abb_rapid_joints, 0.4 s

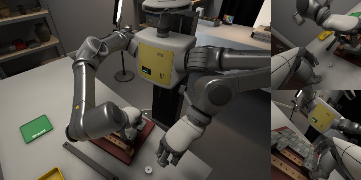R joints 112 6 -109 43 -21 108 43, 515 150 92, -6 -1 -100, -99 -14 7, 62, tips 12 12 134, 26 90 135, 6 90 135, -11 43 71. L joints 128 101 -122 139 78 -51 53, 527 330 127, 0 0 -100, -97 23 0, 35, tips 14 -25 134, 25 -76 135, 7 -77 135, -11 -43 71. Torso joints 555. Base. Camera 772 408 589, -58 -50 -64, -63 78 -4
T_ROB_R: MoveAbsJ [111.8,6.0,-109.3,42.8,-20.6,108.3,42.9], vmax, fine, tool0;
T_ROB_R: g_MoveTo 62.2;
T_ROB_R: Set_thumb [12.2,11.7,133.8];
T_ROB_R: Set_index [26.0,89.9,135.4];
T_ROB_R: Set_middle [6.4,90.3,134.9];
T_ROB_R: Set_ring [-10.7,43.4,71.3];
T_ROB_L: MoveAbsJ [128.2,100.7,-122.1,138.7,77.6,-50.7,53.3], vmax, fine, tool0;
T_ROB_L: g_MoveTo 35.4;
T_ROB_L: Set_thumb [14.3,-24.9,134.5];
T_ROB_L: Set_index [25.4,-76.3,135.3];
T_ROB_L: Set_middle [6.7,-76.8,135.3];
T_ROB_L: Set_ring [-10.7,-43.4,71.3];
Set_torso [555.0];
Set_base [0.0,0.0,0.0];

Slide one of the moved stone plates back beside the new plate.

T_ROB_R: MoveAbsJ [111.7,6.0,-109.4,42.5,-20.6,108.3,42.8], vmax, fine, tool0;
T_ROB_R: g_MoveTo 62.3;
T_ROB_R: Set_thumb [12.8,12.1,133.9];
T_ROB_R: Set_index [25.9,90.1,135.4];
T_ROB_R: Set_middle [6.4,89.8,135.3];
T_ROB_R: Set_ring [-10.8,43.8,71.2];
T_ROB_L: g_MoveTo 36.0;
T_ROB_L: Set_thumb [14.8,-24.9,133.7];
T_ROB_L: Set_index [25.4,-76.2,135.3];
T_ROB_L: Set_middle [6.6,-76.7,134.5];
T_ROB_L: Set_ring [-10.7,-43.4,71.4];
Set_base [0.0,0.1,0.0];
